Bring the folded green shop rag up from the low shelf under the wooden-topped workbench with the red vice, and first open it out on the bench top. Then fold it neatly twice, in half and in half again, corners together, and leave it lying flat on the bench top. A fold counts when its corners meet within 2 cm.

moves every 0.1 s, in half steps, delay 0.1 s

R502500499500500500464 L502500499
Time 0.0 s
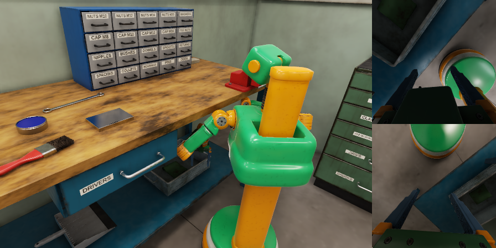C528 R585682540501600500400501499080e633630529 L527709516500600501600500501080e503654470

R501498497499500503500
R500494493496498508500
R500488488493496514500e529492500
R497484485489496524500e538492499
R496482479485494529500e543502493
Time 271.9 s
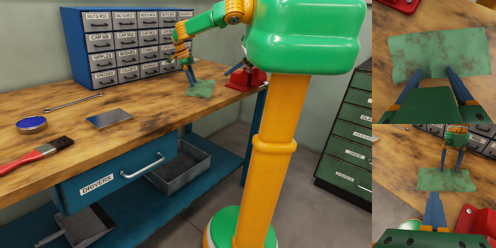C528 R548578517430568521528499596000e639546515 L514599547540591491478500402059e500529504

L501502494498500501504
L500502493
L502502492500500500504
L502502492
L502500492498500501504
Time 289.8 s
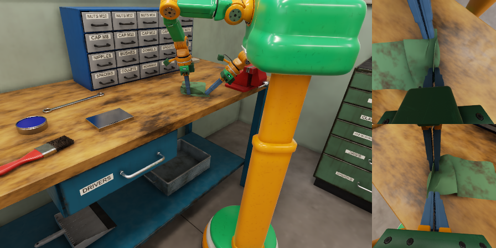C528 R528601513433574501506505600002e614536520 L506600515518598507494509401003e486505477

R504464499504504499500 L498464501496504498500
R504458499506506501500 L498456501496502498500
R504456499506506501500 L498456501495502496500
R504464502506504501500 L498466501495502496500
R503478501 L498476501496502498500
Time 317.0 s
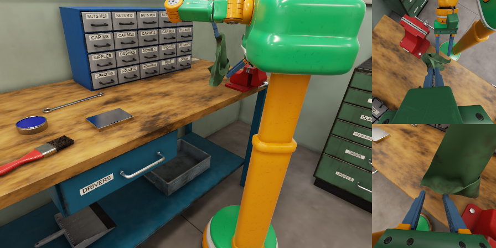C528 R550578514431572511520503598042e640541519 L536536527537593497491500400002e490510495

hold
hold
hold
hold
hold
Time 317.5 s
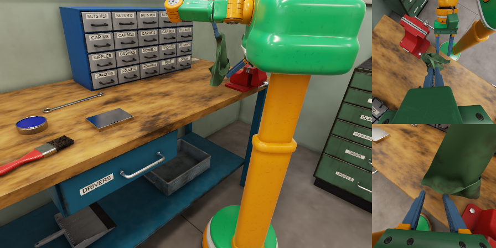C528 R550578514431572511520503598042e640541519 L536536527537593497491500400002e490510495

hold
hold
hold
hold
hold
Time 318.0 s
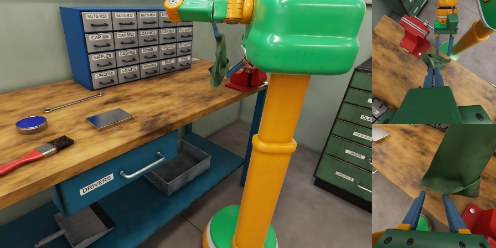C528 R550578514431572511520503598042e640541519 L536536527537593497491500400002e490510495

hold
hold
hold
hold
hold
L497506499
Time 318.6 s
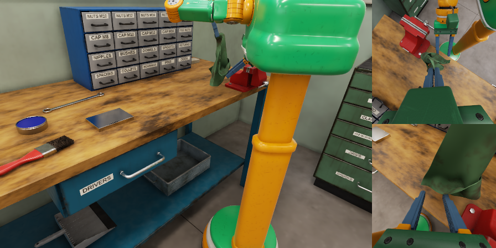C528 R550578514431572511520503598042e640541519 L536536527537593497491500400002e490510495

L491516501499504503500
L484530505500506507500
L477544508502506511500
L472552509503508512500
L469556508503510515500
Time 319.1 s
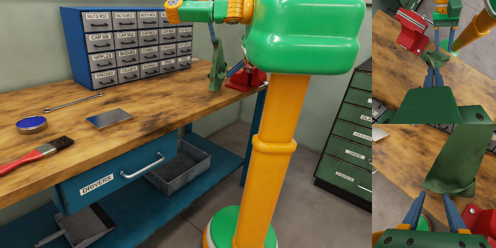C528 R550578514431572511520503598042e640541519 L532542529533594495487499401002e490511494

L468560506504510517500
L466560506505508516500
L457556507507508517500
L446548509506510520500
L437542510507512522500
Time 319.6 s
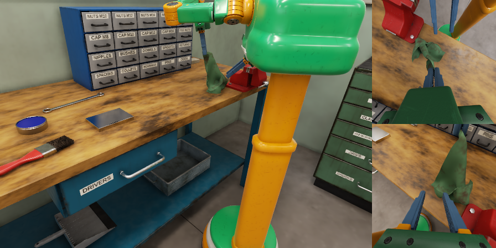C528 R550578514431572511520503598042e640541519 L522558532521598495479500402002e489513490

L432540509507510522500
L432538509507508522500
L434536510507508522500
L438534507506506520500
L441532508508504519500
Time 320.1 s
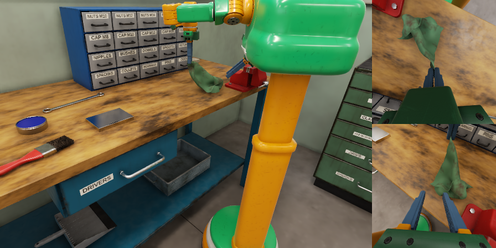C528 R550578514431572511520503598042e640541519 L505570535503600499470500405002e488513487

L445530507507504517500
L449528507505504516500
L462522504506502513500
L477512501504500509500
L490504499
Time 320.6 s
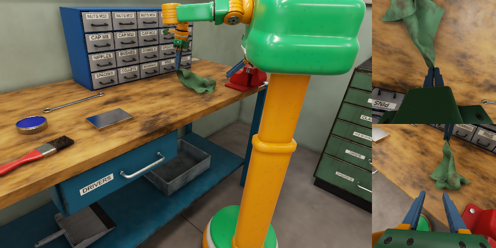C528 R550578514431572511520503598042e640541519 L490578537489599503467500406002e487513485

L499500498501500502500
hold
hold
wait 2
R501500497
R493502497500498500500
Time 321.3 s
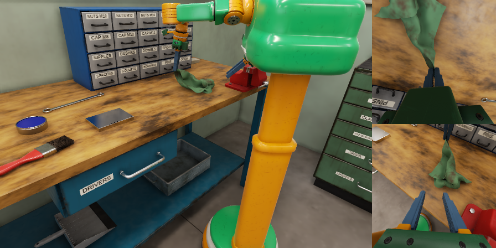C528 R550578514431572511520503598042e640541519 L489578537487599504467500406002e487513485

R481506496499496503500
R465512497501492504500
R452518496502488506500
R446520497502486506500
R446522497502486506500
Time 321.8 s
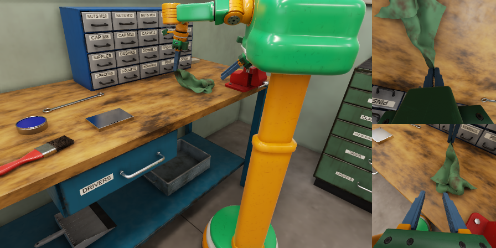C528 R542581514429570507514504599042e635542519 L489578537487599504467500406002e487513485

R451524499502486506500 L502500499500502500500
R457526500502486506500
R461524499502486506500
R467522500503488505500
R475518502502492503500
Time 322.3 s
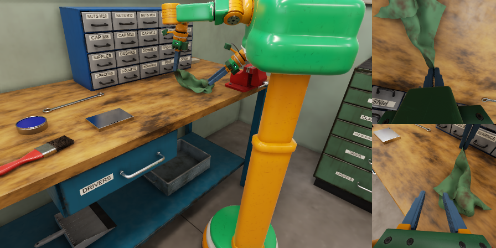C528 R529588514426567498500503600042e624542519 L489579537487599504467500406002e487513485

R486512500502494503500
R494504499
hold
hold
R497504499500502500500
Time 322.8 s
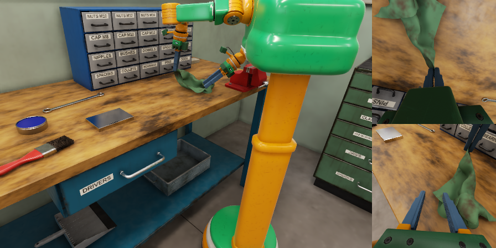C528 R525591514425566495495502600042e620541518 L489579537487599504467500406002e487513485

R491508501502506499500
R483514504504510499500
R482518505506512501500
R484522501504510502500
R489524498503506501500
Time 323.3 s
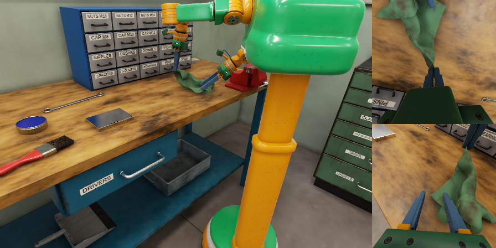C528 R521595515425566502502499600042e616544515 L488579537487599504467500406002e487513485

R495522492
R500518488502502499500
R502512492
R501508494
R502504496
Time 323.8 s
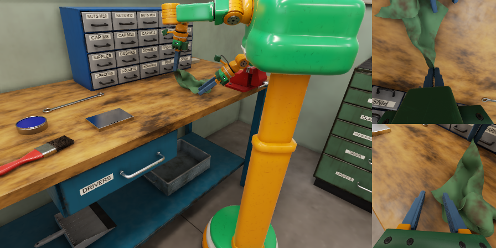C528 R519599514425566505505498600042e614547510 L489579537487599504467500406002e487513485

hold
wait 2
R503502498
R502506496
R501508494
R502506496
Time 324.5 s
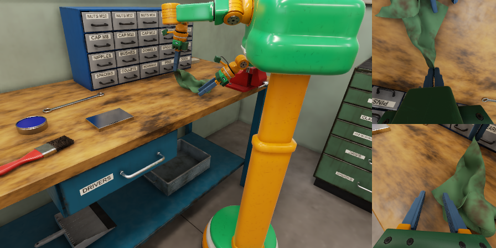C528 R519601514425566505505498600042e613547510 L489579537487599504467500406002e487513485

R503506498500500500491
R503506501
R502504503499500498491
R504504507501500497500
R504504509502500499490
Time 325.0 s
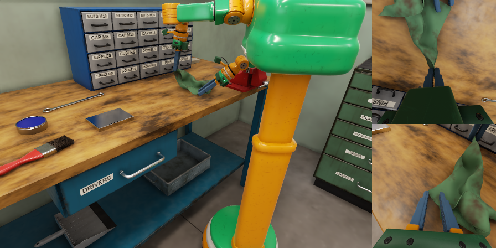C528 R519601514424565505504497600025e613547510 L489579537487599504467500406002e487513485

R504502509
R504502509502500499493
R504504509
R503502508502502499495
R503502508
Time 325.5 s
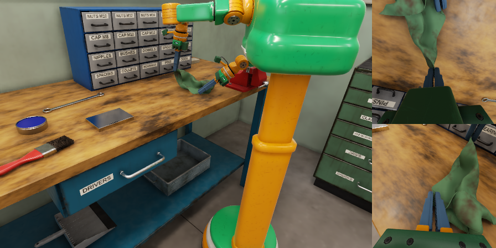C528 R519601516424565506504496600005e613546511 L489579537487599504467500406002e487513485

R502502506499500498500
R503502505
hold
R503504501
hold
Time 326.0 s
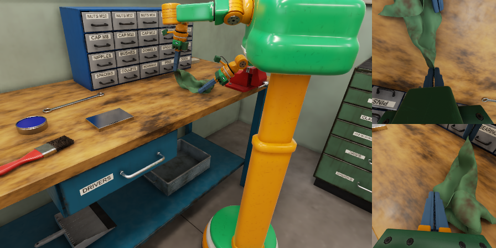C528 R519601518425565506504496600002e613546511 L489579537487599504467500406002e487513485

hold
hold
R504496499 L499496498
R506486498499502498500 L497492499501500502500
R508468495498504497500 L494486499502500503500
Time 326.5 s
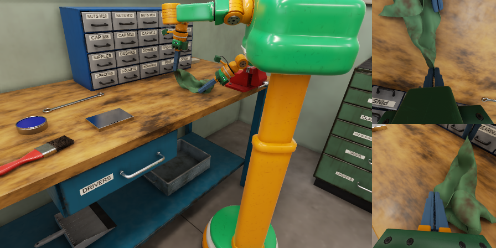C528 R519600518425566506504496600002e613546511 L488578537487599504466500406002e487513485

R512454492496506498500 L493480497502500506500
R513440491496506498500 L492472496502500506500
R512430492496506498500 L491466497503500505500
R511420495498508497500 L488458496502502506500
R511414498498510497500 L488450496502502506500
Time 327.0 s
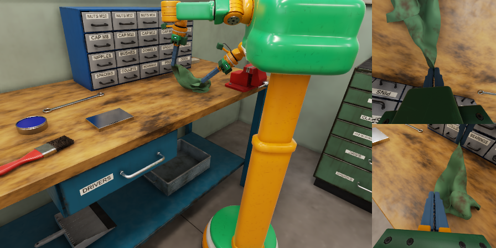C528 R522585517427568508510499600002e617544515 L486571537483598507466500406002e487511483

R511408498499510498500 L488446496502502506500
R509408496497508499500 L489446498502504506500
R509408496497508499500 L491444497502504506500
R511410498499508498500 L491440497502504506500
R508412497500508500500 L493438497
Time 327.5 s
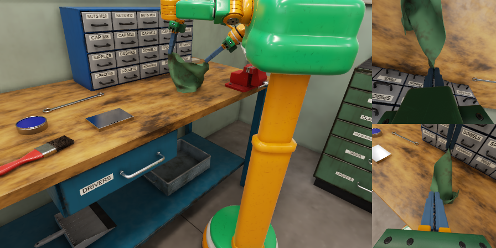C528 R524561517430570513519500598002e614536520 L482556536478597509464500407002e487508482

R505416497500506500500e478442517 L496438498501502504500
R503426498500506500500e484434520 L496444498501502504500
R503436498e489436517 L496452498499504503500
R503446498498504501500e493444514 L497460499e502490511
R503458498e498452511 L499466498499502503500e502480506
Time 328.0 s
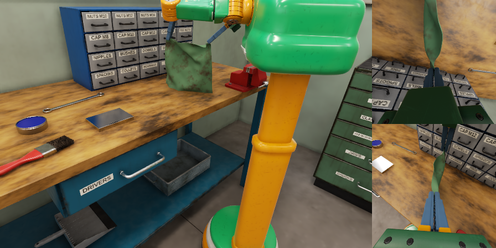C528 R525541518431570517524500597002e610521525 L480542536476597510461500408002e487508485

R502470496501502502500e497462507 L499474498502500503500e502482496
L501486497e501488497
R502496496
hold
hold
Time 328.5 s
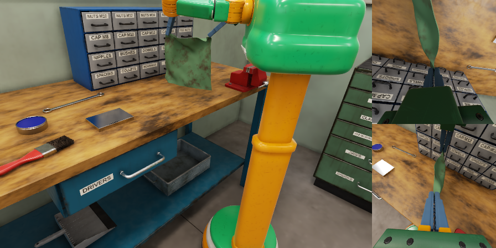C528 R525536518431570518525500597002e610513526 L480538536475596511461500408002e487504485

hold
hold
hold
hold
hold
